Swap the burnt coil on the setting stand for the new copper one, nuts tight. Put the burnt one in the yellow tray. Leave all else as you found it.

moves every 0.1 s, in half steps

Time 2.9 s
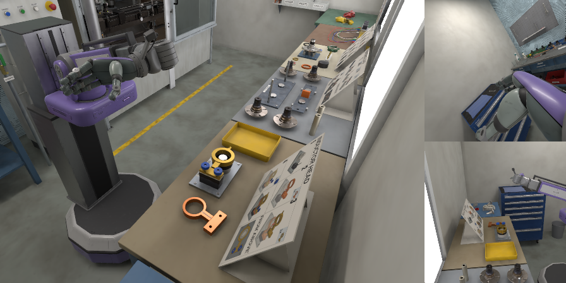C539 R433572381481524405402487516093t515490622i521603619m504605623r487605619l472601598e450575440

R498450500e500450500
R498456500e500456500
R498464500e500464500
R498474500e500474500
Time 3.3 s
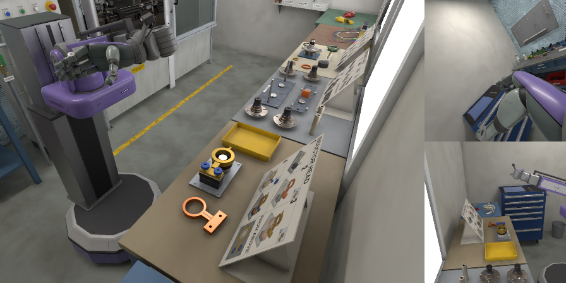C539 R433564381481524405402487516093t515490622i521603619m504605623r487605619l472601598e450566440

R498484500
hold
hold
hold
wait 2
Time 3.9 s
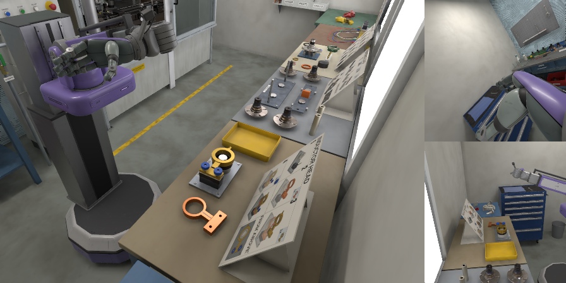C539 R433561381481524405402487516093t515490622i521603619m504605623r487605619l472601598e450564440

Ri501500500r500495501l500499500
Rm501500500r500474502l501486506
Ri502500500m502500500r501442487l504458504
Rr503438465l508441486
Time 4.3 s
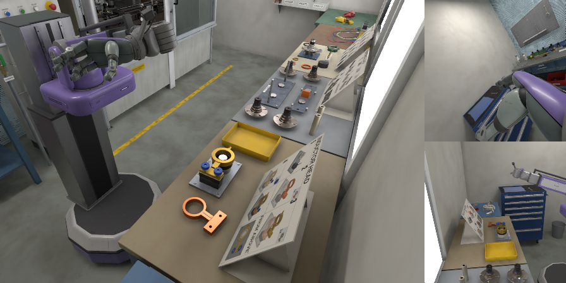C539 R433561381481524405402487516093t515490622i523603619m505605623r487560616l474571605e450564440

Rr504459462l508450469
Rr503484472l506474470
Rl503492483
Rr500499495
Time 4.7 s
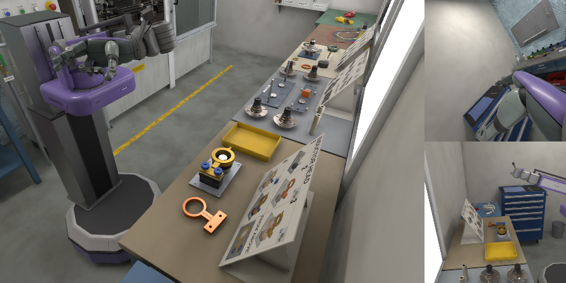C539 R433561381481524405402487516093t515490622i523603619m506605623r491532580l481533573e450564440

R502492498494498499500t500503500i500498501m500497500r500499497l501499497
R509476493484492501500t500507500i500494502m500493500
R524452490467480501500t500509500i500492503m500491500l501500499
R542426489451466502500t500510500i500490503m500490500
